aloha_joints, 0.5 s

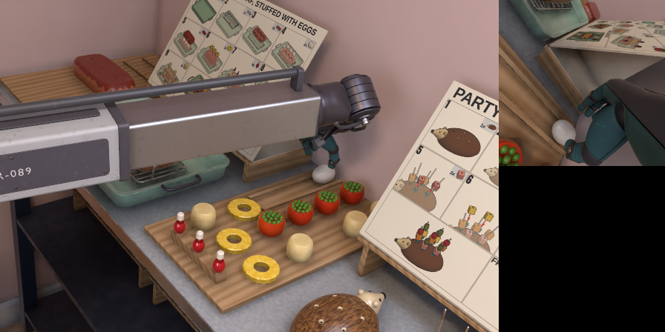R joints 6 92 304 41 -81 -111, 880 38 83, 37 3 -93, -9 100 0, 50, tips 15 15 122, 21 80 123, 4 80 123, -12 81 120, -27 82 106. Torso joints 605. Base. Camera 82 -802 731, 51 69 -52, 84 -53 12
[0.101, 1.609, 0.304, 0.712, -1.421, -1.932, 0.53, 0.015, 0.015, 0.122, 0.021, 0.080, 0.123, 0.004, 0.080, 0.123, -0.012, 0.081, 0.120, -0.027, 0.082, 0.106, 0.605, 0.000, 0.000, 0.000]

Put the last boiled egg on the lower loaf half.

[0.095, 1.563, 0.319, 0.717, -1.377, -1.961, 0.54, 0.015, 0.015, 0.122, 0.021, 0.080, 0.123, 0.004, 0.079, 0.123, -0.012, 0.080, 0.120, -0.027, 0.082, 0.107, 0.605, 0.000, 0.000, 0.000]
